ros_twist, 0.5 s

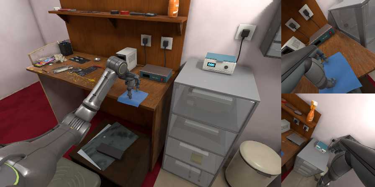R 710 10 1334, 0 0 -100, 100 0 0, 114, tips 18 -13 147, 25 124 148, 5 125 149, -15 125 145, -33 123 122. L 763 407 781, 2 0 -100, -100 0 -2, 43, tips 18 -14 148, 18 -97 149, 7 -52 88, -12 -48 79, -26 -47 71. Head 27 34. Camera 136 42 1269, 74 37 -56, 45 -89 0

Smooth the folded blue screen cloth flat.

right_twist: {linear: {x: 0.000, y: 0.000, z: 0.000}, angular: {x: 0.00, y: 0.00, z: 0.00}}
right_gripper: {position: 0.114}
right_thumb: {thumb_x: 0.000, thumb_y: 0.000, thumb_z: 0.000}
right_index: {index_x: 0.000, index_y: 0.000, index_z: 0.000}
right_middle: {middle_x: 0.000, middle_y: 0.000, middle_z: 0.000}
right_ring: {ring_x: 0.000, ring_y: 0.000, ring_z: 0.000}
right_little: {little_x: 0.000, little_y: 0.000, little_z: 0.000}
left_twist: {linear: {x: -0.097, y: 0.004, z: 0.018}, angular: {x: -0.02, y: -0.64, z: -0.01}}
left_gripper: {position: 0.027}
left_thumb: {thumb_x: 0.000, thumb_y: -0.016, thumb_z: -0.001}
left_index: {index_x: 0.000, index_y: 0.018, index_z: -0.001}
left_middle: {middle_x: 0.000, middle_y: 0.000, middle_z: 0.000}
left_ring: {ring_x: 0.000, ring_y: 0.000, ring_z: 0.000}
left_little: {little_x: 0.000, little_y: 0.000, little_z: 0.000}
head: {pan: 0.00, tilt: 0.00}
